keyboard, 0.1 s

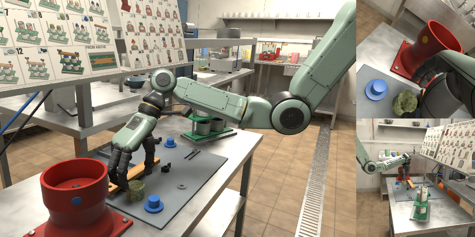R -101 366 611, 0 100 0, -66 0 -76, 66, tips 19 14 148, 31 99 150, 8 98 150, -14 49 80. Base. Camera 442, 1 31 95, 100 -4 0

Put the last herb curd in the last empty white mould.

> f7 w1
